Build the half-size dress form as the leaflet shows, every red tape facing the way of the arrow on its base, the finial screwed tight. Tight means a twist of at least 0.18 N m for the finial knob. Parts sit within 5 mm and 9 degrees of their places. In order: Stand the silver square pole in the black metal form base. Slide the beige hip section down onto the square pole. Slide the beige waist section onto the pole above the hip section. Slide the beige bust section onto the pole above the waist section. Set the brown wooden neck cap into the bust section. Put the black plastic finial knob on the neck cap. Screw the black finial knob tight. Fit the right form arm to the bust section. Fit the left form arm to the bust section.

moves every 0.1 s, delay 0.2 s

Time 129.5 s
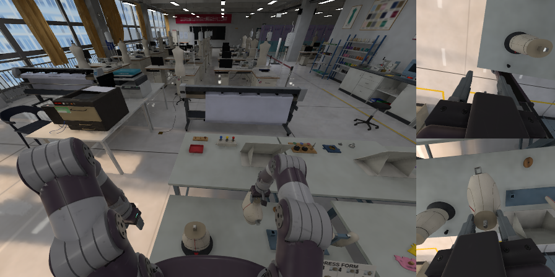C538 R575702358500600500600500503049e567585323 L419672313501600500600499492057e430548295

R497491497500498500500
R494488496500496500500
R491484496500495500500
R488480494500494500500
R486477493500493500500
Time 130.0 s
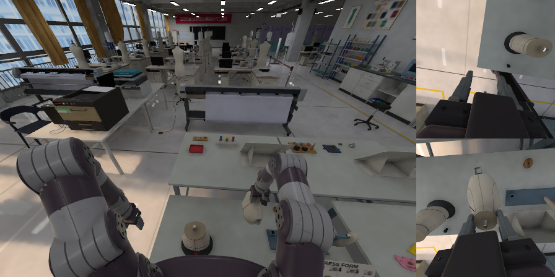C538 R574700358500600500600500506049e566582322 L419672313501600500600499492057e430548295

R485477492500493500500
R484477492500492501500
R483478491500491501500
R482479491500492500500
R482481491500491500500
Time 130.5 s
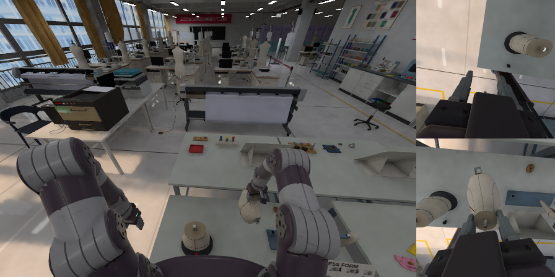C538 R566688354500600500598500520049e560572318 L419672313501600500600499492057e430548295

R481482491500490500500
R481482491500489500500
R480481491500489500500
R478482490500489501500
R478482489499488501500
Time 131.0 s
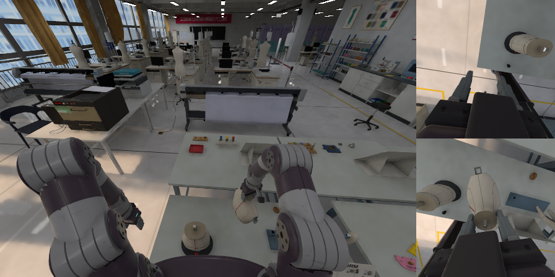C538 R556679350500600500593500537049e554563311 L419672313501600500600499492057e430548295

R478483489499488500500
R478485489500488500500
R477486489500488500500
R477487490500489500500
R477489490500489501500
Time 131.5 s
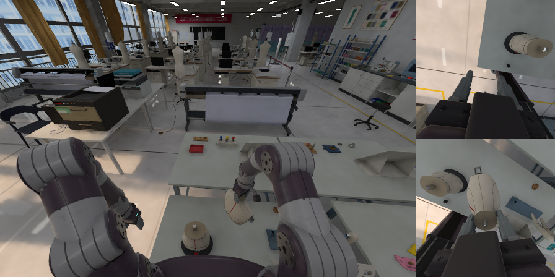C538 R544670345500600500582500557049e547556304 L419672313501600500600499492057e430548295

R477491491500488501500
R478493491500488500500
R478494491500488500500
R477495492500488501500
R477495492500489501500
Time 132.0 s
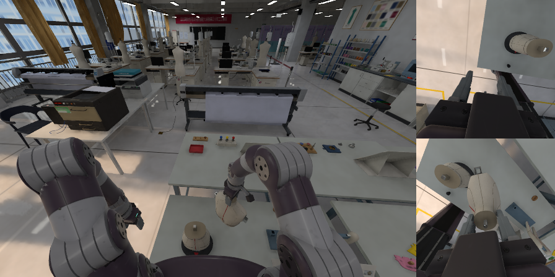C538 R531665340500600500567500574049e540552299 L419672313501600500600499492057e431548296

R478495492500489500500
R477495492500488500500
R477496492500488501500
R477497492500488501500
R476497492500489501500
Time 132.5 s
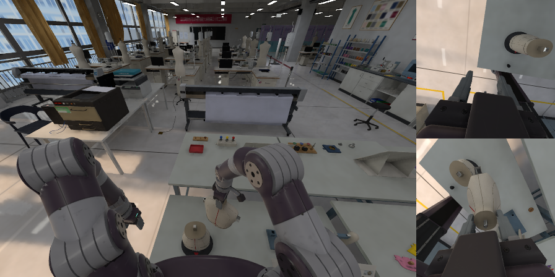C538 R518663336500600499549500587049e534551296 L419672313501600500600499492057e431548296

R476497492500489500500
R476497493500488500500
R475498493501488501500
R475499494501490501500
R475500494500491501500
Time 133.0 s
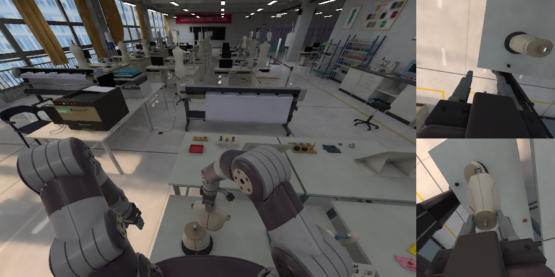C538 R504662332501600499528501596049e528552294 L419672313501600500600499492057e431548296

R475501494500492501500
R476502494500492500500
R479502494500492500500
R483501495500494501500
R488500496500496501500
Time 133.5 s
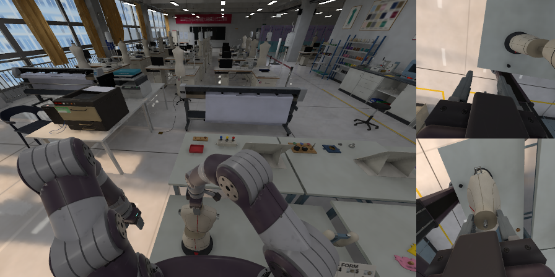C538 R490663329500600499510501599049e520555293 L419672313501600500600499492057e431548296

R493499498
R498499498500499500500
hold
hold
R501498499
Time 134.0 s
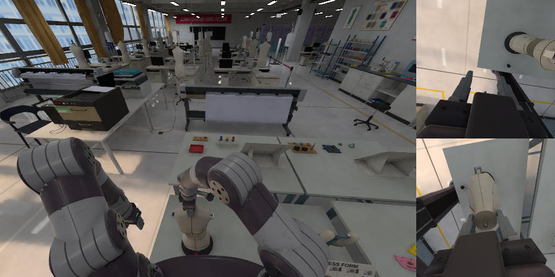C538 R483664328500600499503501600049e516557293 L419672313501600500600499492057e431548296

hold
hold
hold
R502498498
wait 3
R501499499
R502500500
R502501500
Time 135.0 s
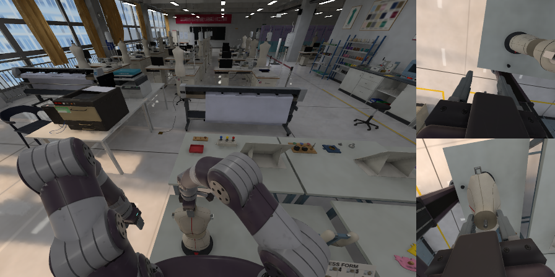C538 R483664328500600499503501600049e516557293 L419672313501600500600499492057e431548296

R502502500
R502502500
R501503499
R501504499
R501503499
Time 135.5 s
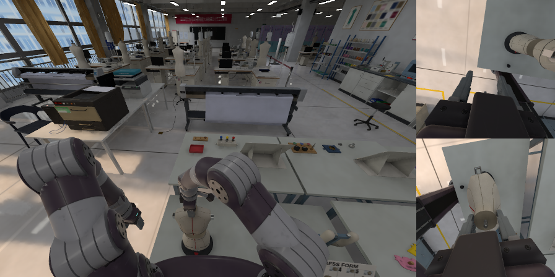C538 R484666329500600499503501600049e516558294 L419672313501600500600499492057e431548296

R501503499
R501504498
R502504498
R502504499
R501504499
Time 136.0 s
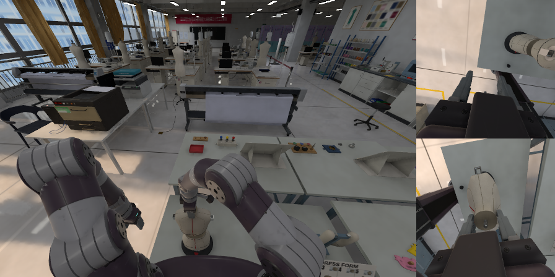C538 R484669329500600499503501600049e515559295 L419672313501600500600499492057e431548296

R501504499
R501503498
R501503499
R501503499
R501503499
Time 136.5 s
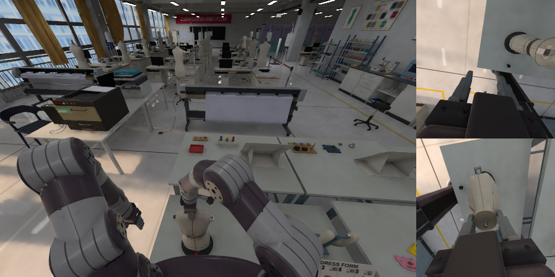C538 R484672329500600499503501600049e514561296 L419672313501600500600499492057e431548296

R501504498
R502504498
R501503499
R501503499
R501504499
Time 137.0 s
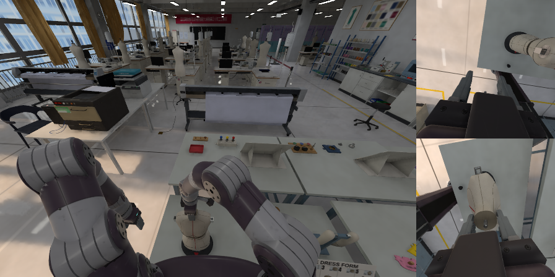C538 R484676329500600499503501600049e513563297 L419672313501600500600499492057e431548296

R501504499
R501504498
R501504498
R501503499
R501503499
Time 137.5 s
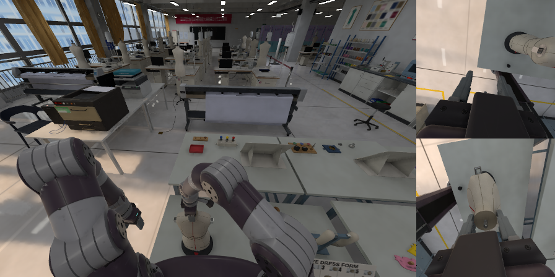C538 R484679329500600499503501600049e512565299 L419672313501600500600499492057e431548296

R501504498
R501498499
R502498499
hold
hold
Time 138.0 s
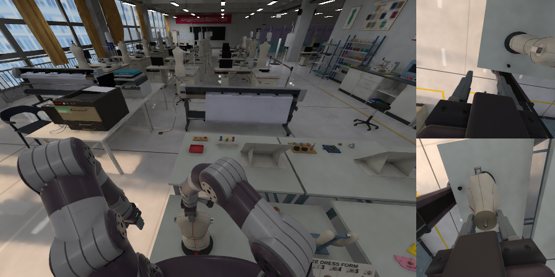C538 R483679329500600499503501600049e511566299 L419672313501600500600499492057e431548296

hold
hold
R501499498500500500521
hold
hold
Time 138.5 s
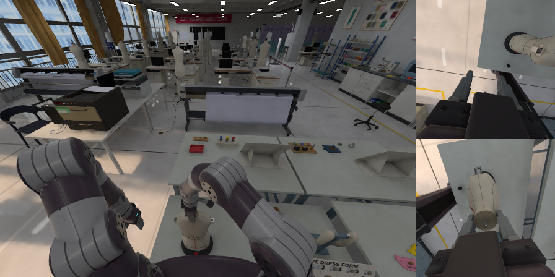C538 R484679329500600499503501600049e512566299 L419672313501600500600499492057e431548296

hold
hold
hold
R502494499
R502488499
R501484498
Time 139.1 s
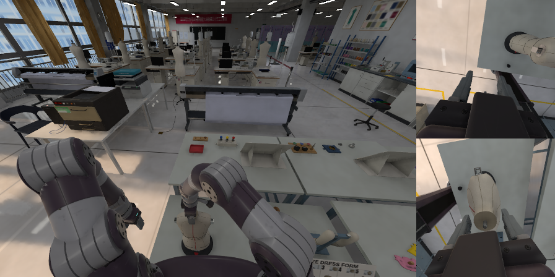C538 R483679329500600499503501600070e511566299 L419672313501600500600499492057e431548296

R501481498
R501479499
R501479499
R501482499
R501487499
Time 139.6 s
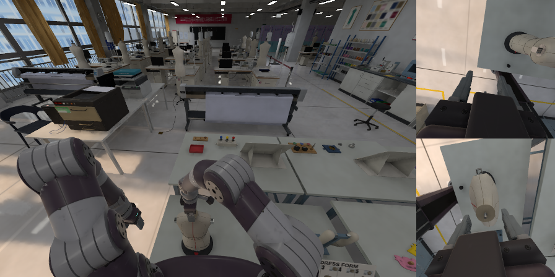C538 R484671329500600499503501600070e514560296 L419672313501600500600499492057e431548296

R501492499
hold
hold
hold
R507499499501501501500
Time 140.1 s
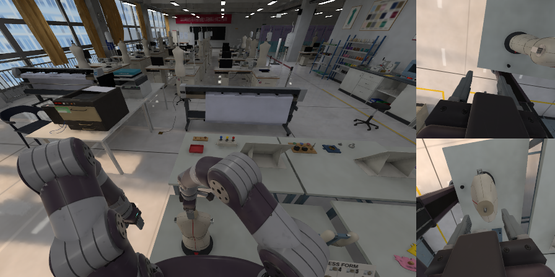C538 R483665329500600499503501600070e516557294 L419672313501600500600499492057e431548296

R514499499501503501500
R521498500500506500500
R528498500500509500500
R537498501500511500500
R543498502500513499500
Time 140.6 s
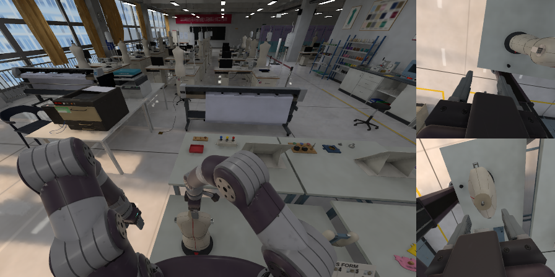C538 R490664329499600500510500600070e519555294 L419672313501600500600499492057e431548296

R546498503500514499500
R547499504500515499500
R547500505500516499500
R546501505500516499500
R545503506500517499500
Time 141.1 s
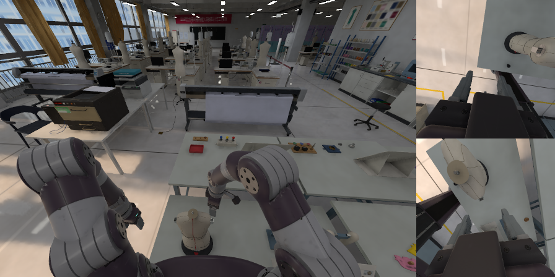C538 R514664332499600500535500594070e531551294 L419672313501600500600499492057e431548296

R545504507500517499500
R544506506500517499500
R544507505501517499500
R543508505501517499500
R543508505500517499500
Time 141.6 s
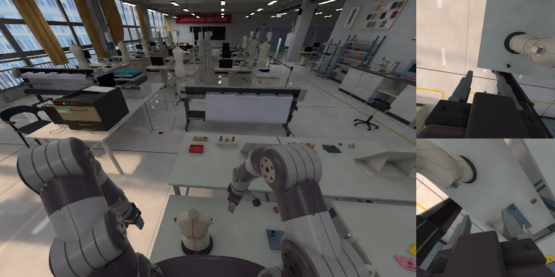C538 R538667335499600500563501577070e543551297 L419672313501600500600499492057e431548296

R543509506500517499500
R543510506500517499500
R543510506500517499500
R542509506500517499500
R542508505500516499500
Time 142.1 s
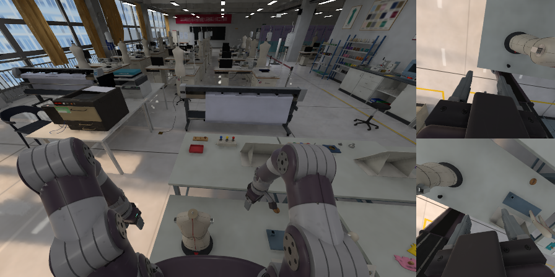C538 R561672339498600500585501553070e556555302 L419672313501600500600499492057e430548296

R543508504500516499500
R544508503500517498500
R545509500500517498500
R547509496501516499500
R547509492501515499500
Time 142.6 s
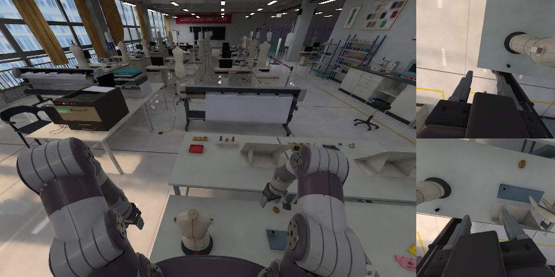C538 R584677342499600500597501524070e569561306 L419672313501600500600499492057e430548296

R548509489500516499500
R548509487500517499500
R547508484500516499500
R546507482500516499500
R546507481500516499500
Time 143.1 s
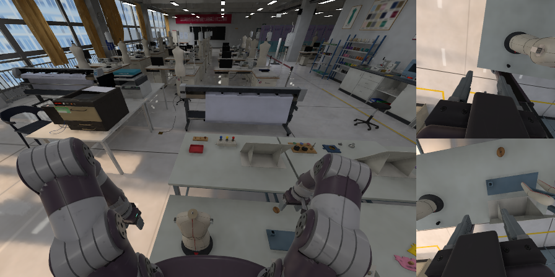C538 R610682337499600500600501493070e585567304 L419672313501600500600499492057e430548296

R544506480500516499500
R542505479500515499500
R540504479500514499500
R539503478500513499500
R539503476499512499500
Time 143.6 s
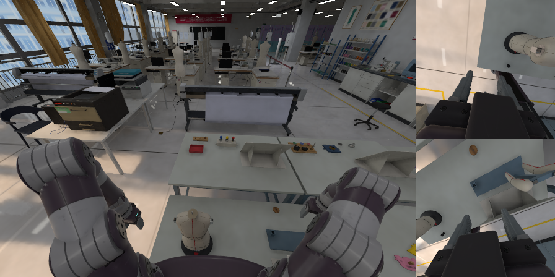C538 R634686326499600501593501464070e599574298 L419672313501600500600499492057e430548296

R538503473499512499500
R538503471500512499500
R537502469500512499500
R535501469500511499500
R529500472500509499500
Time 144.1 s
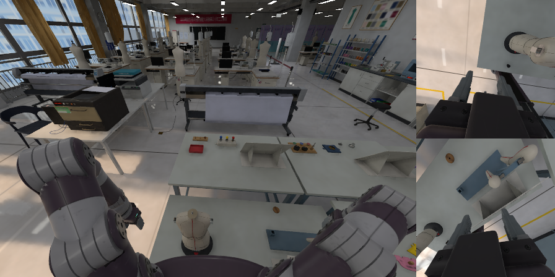C538 R655688312499600500583501444070e611581290 L419672313501600500600499492057e430548296

R522500477500508499500
R515499483499506499500
R509499488499503499500
R505499494
hold
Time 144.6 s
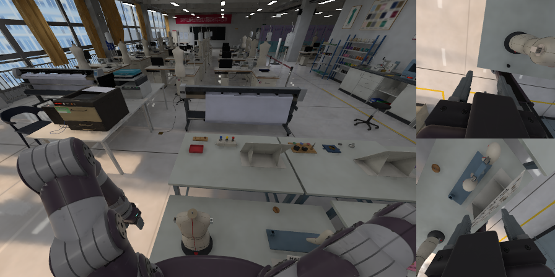C538 R668689300499600500573501432070e618587282 L419672313501600500600499492057e430548296

hold
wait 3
R497498499
hold
R498499500
hold
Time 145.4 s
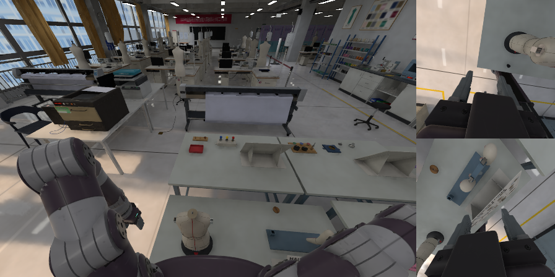C538 R669689299500600500573500432070e618587281 L419672313501600500600499492057e430548296

hold
hold
B499498505
B497493515
B495486527
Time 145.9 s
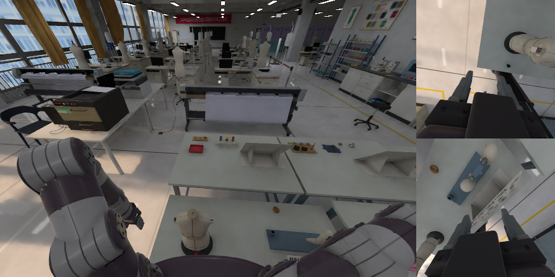C538 R669689299500600500573500432070e618587281 L419672313501600500600499492057e430548296

B492480540
B490475551
B489472558
B488468566
B488465570
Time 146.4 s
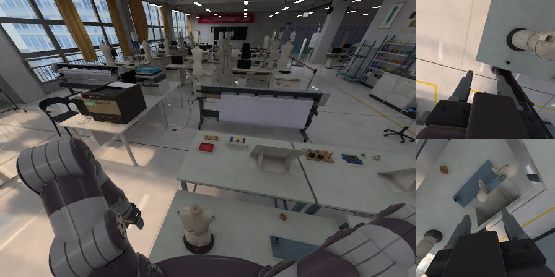C538 R669688299500600500573500432070e618587279 L419672313501600500600499492057e430548298

B487463574
B487463575
B487464573
B488466570
B489468565
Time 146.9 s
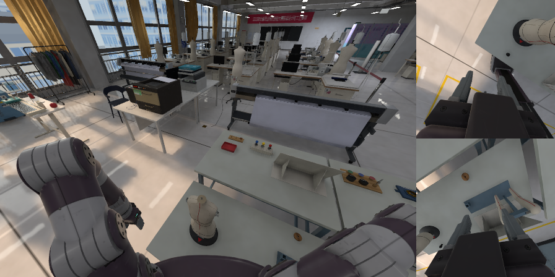C538 R669689300500600500573500432070e617587279 L419672313501600500600499492057e429548299

B490472557
B491478546
B493483536
B495488525
B498494511
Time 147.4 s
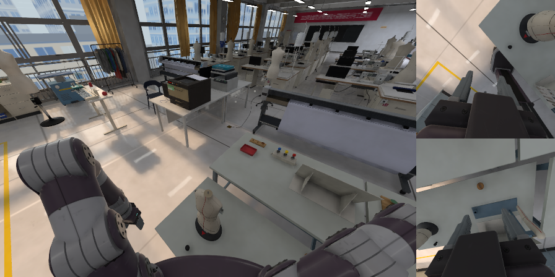C538 R668689300500600500573500432070e617587280 L418672313501600501600499492057e428548298

hold
hold
hold
hold
hold
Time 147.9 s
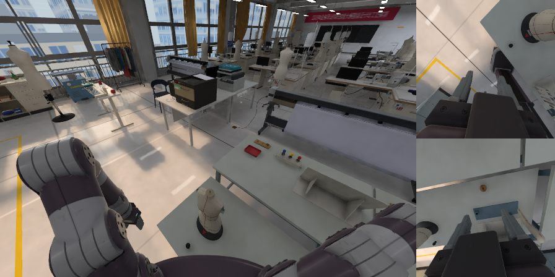C538 R669688299500600500573500432070e618587281 L419672313501600500600499492057e430548296

hold
R499502499e500503500 L499503499e500503500
R498507499e500508500 L498508499e500508500
R498512500e500513500 L498513499e500513500
R499515500e500517500 L499517500e500517500
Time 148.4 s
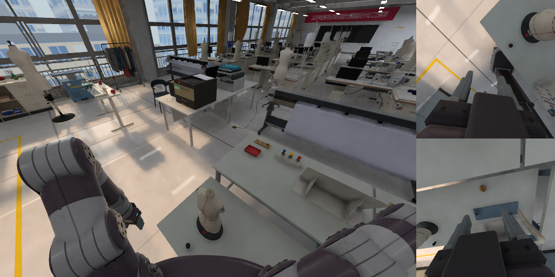C538 R669689300500600500573500432070e618587281 L419672313501600500600499492057e430548296

R499519499e500521500 L499521500e500521501
R499524499e501524500 L499524499e498524502
R499524499e501524500 L499524499e498524503
R499521499e500521500 L499521499e499521501
R499519499e500520500 L499520499e500520500
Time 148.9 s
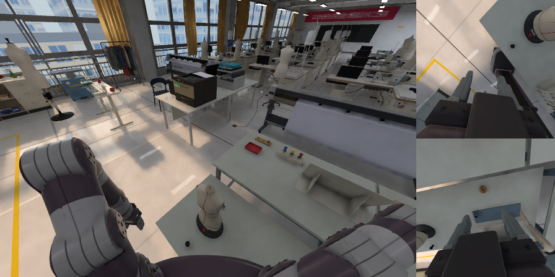C538 R669690299500600500573500432070e619587281 L419673313501600500600499492057e429548297

R499519499e500520500 L499520499e500520500
R499519499e500520500 L499520499e500520500
R499518499e500519500 L499519499e501519499
R499519499e500520500 L499520499e500520499
R499519500e500521500 L499520499e500521500
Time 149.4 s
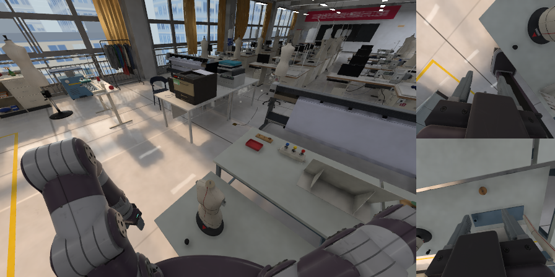C538 R669690299500600500573500432070e619587281 L419674313501600500600499492057e429548297

R499519500e500521500 L499520499e500520499
R499518499e500520500 L499519500e500520499
R499520499e500521500 L499520499e500521500
R499520499e500521500 L499521499e500521500
R499519499e500520500 L499520499e500521500
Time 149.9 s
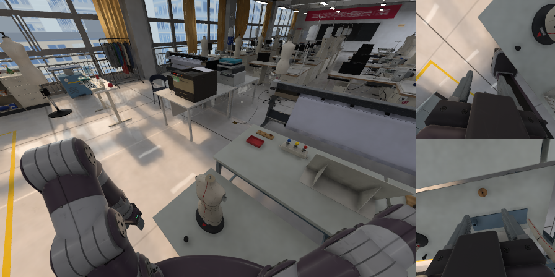C538 R669690299500600500573500432070e619587281 L419673313501600500600499492057e429548297

R499519499e500520500 L499520499e500520500
R499519500e500520500 L499520499e500520500
R499519500e500521500 L499520499e500521500
R499519499e500520500 L499520500e500520500
R499518499e500520500 L499519500e500520499
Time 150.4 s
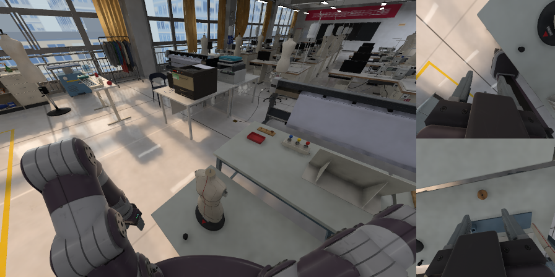C538 R669690300500600500573500432070e619587282 L419674313501600500600499492057e429548297

R499518499e500520500 L499519499e501519499
R499516499e499518500 L499517499e502518497
R499512499e499515500 L499512499e503514495
R499507499 L499507499
L499504499
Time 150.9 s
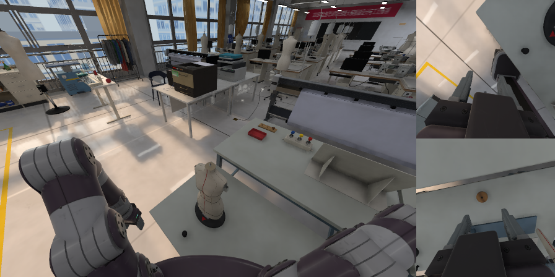C538 R669689299500600500573500432070e618586281 L419672313501600500600499492057e429548297

hold
hold
hold
R499505500
R499512500
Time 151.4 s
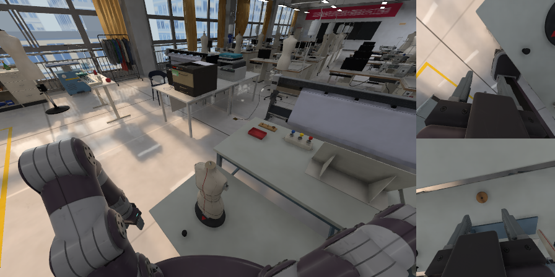C538 R669689299500600500573500432070e618587281 L419673313501600500600499492057e430549296

R498520501
R497527501
R495532501
R496534502
R496536502
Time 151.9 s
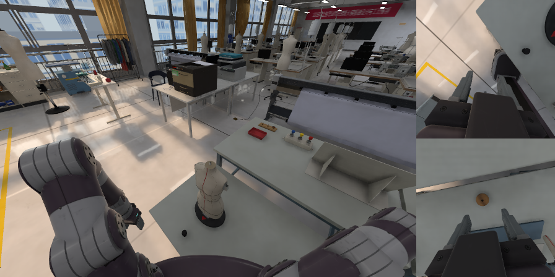C538 R668700300499600500573500432070e620594282 L419673313501600500600499492057e429549296

R496535501
R496533501
R497530501
R497522500
R498514500
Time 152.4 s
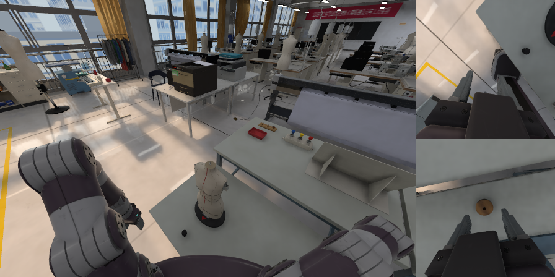C538 R666719301499600500573500432070e622610284 L419673313501600500600499492057e429549296

R499506500
hold
hold
R499499499
hold
R499501500
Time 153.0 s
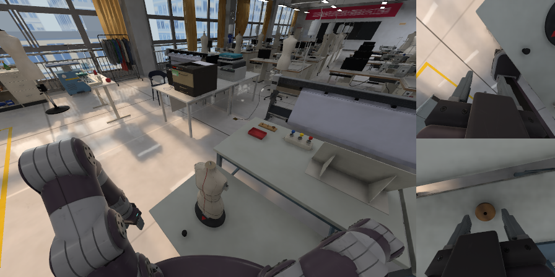C538 R666725301500600500573500432070e622616285 L419673313501600500600499492057e429549296

R499503500
R499504499
R500504499
R500504500
R499504500
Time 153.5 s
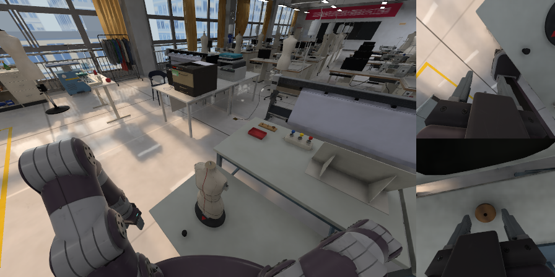C538 R665727301500600500573500432070e622618285 L419673313501600500600499492057e429549296

R499503500
R498503500
R498503499
R499502499
R499502499
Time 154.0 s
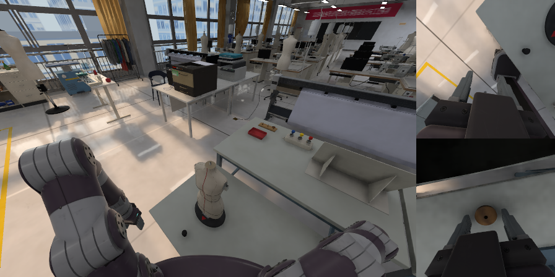C538 R665729302500600500573500432070e622620285 L419673313501600500600499492057e429549296

R499501499
R500501500
R500501500
hold
hold
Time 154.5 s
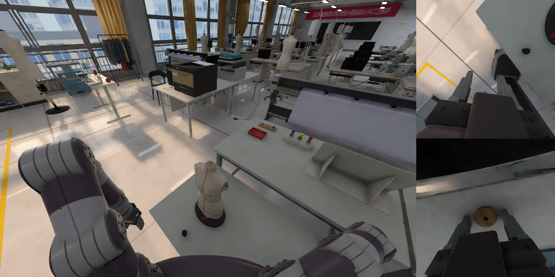C538 R665731302500600500573500432070e622622285 L419673313501600500600499492057e429549296

hold
R499499499500500500488
hold
hold
hold
R499499500500500500492
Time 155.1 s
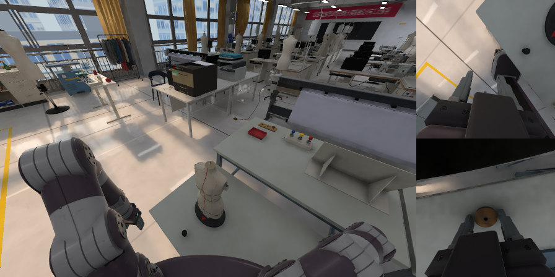C538 R665731302500600500573500432058e622622285 L419673313501600500600499492057e429549296

hold
hold
hold
R499499499500500500490
hold
hold
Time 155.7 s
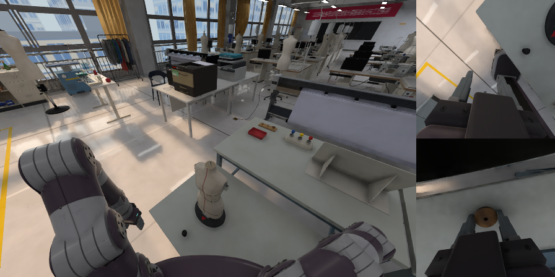C538 R665731302500600500573500432051e621623285 L419673313501600500600499492057e429549296

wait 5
R500494499 L502499500500501500500
R500488500 L506499500500502500500
R499481500 L510500501500503500500e508501499
R499475500 L513501501500504500500
R499469500500500500500 L517501502500505500500
